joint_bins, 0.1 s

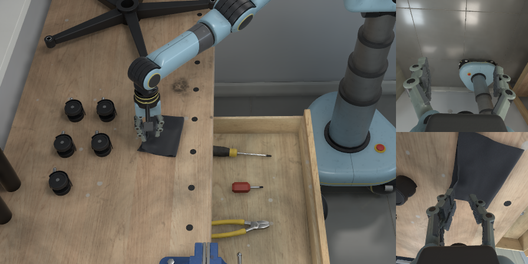R joints 66 48 23 19 -89 127, 492 -735 212, 7 -7 -100, -16 98 -8, 26. L joints 53 0 63 0 -115 0, 615 241 204, -1 0 -100, 0 -100 0, 104. Torso joints 440. Camera 1361 -504 1362, -60 -7 -80, -3 100 -6

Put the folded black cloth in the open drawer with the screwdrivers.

114 130 150 140 113 153 112 128 128 128 128 128 128 255 128
